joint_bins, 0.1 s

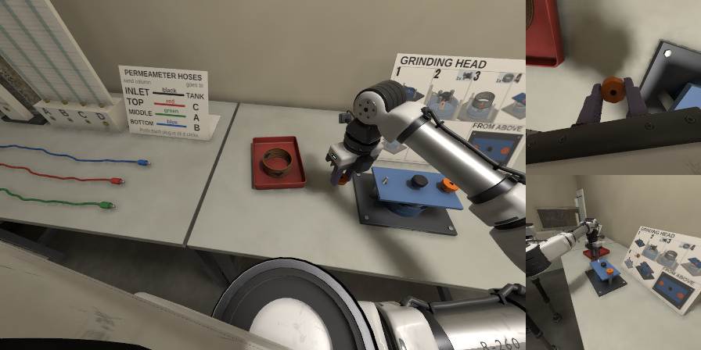R joints 75 95 -76 125 102 -99 14, 614 -81 62, 0 0 -100, 61 -79 0, 32. Torso joints 505. Base. Camera 242 22 489, 59 18 -78, 29 -96 0

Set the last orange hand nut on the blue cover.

128 131 130 127 131 128 110 1 128 128 128 128
